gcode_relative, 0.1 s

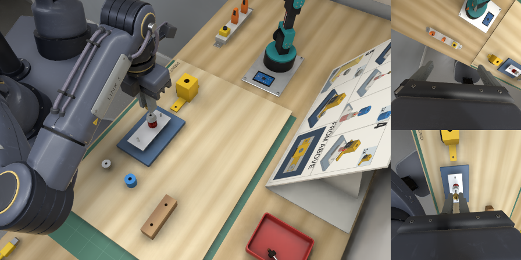R 405 -118 888, 0 0 -100, 92 -39 0, 13. L 512 252 1021, 0 0 -100, 0 -100 0, 110. Base. Camera 604 -531 1459, -12 53 -84, 98 19 -2

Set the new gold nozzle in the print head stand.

T1 G91 G1 X-0.1 Y-0.7 Z-2.7 A0.0 B0.0 C0.0 S0.4
